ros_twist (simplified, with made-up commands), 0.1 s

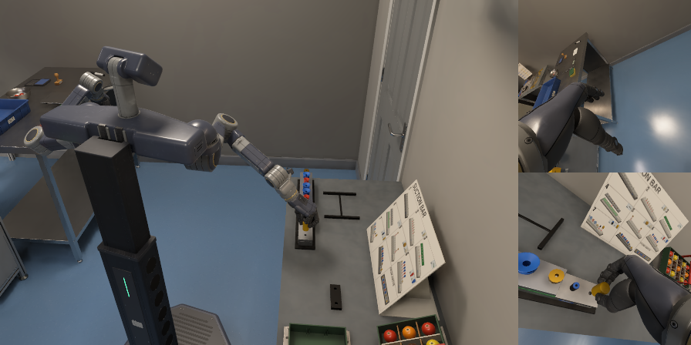R 274 -526 953, 0 -1 -100, 6 -100 1, 17, tips 15 30 124, 24 61 126, 6 63 125, -10 43 56, -22 41 51. L 426 451 1184, 0 -1 -100, -82 -57 0, 96, tips 15 12 123, 21 -106 124, 4 -106 125, -13 -107 122, -28 -104 102. Base. Camera -927 -802 2023, 77 30 -56, 35 -94 -2

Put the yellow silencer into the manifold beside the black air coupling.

right_twist: {linear: {x: 0.007, y: -0.003, z: -0.030}, angular: {x: 0.08, y: -0.02, z: 0.00}}
right_gripper: {position: 0.002}
right_thumb: {thumb_x: 0.000, thumb_y: 0.000, thumb_z: 0.000}
right_index: {index_x: 0.000, index_y: 0.000, index_z: 0.000}
right_middle: {middle_x: 0.000, middle_y: 0.000, middle_z: 0.000}
right_ring: {ring_x: 0.000, ring_y: 0.000, ring_z: 0.000}
right_little: {little_x: 0.000, little_y: 0.000, little_z: 0.000}
left_twist: {linear: {x: 0.000, y: 0.000, z: 0.000}, angular: {x: 0.00, y: 0.00, z: 0.00}}
left_gripper: {position: 0.096}
left_thumb: {thumb_x: 0.000, thumb_y: 0.000, thumb_z: 0.000}
left_index: {index_x: 0.000, index_y: 0.000, index_z: 0.000}
left_middle: {middle_x: 0.000, middle_y: 0.000, middle_z: 0.000}
left_ring: {ring_x: 0.000, ring_y: 0.000, ring_z: 0.000}
left_little: {little_x: 0.000, little_y: 0.000, little_z: 0.000}
cmd_vel: {linear: {x: 0.000, y: 0.000}, angular: {z: 0.00}}
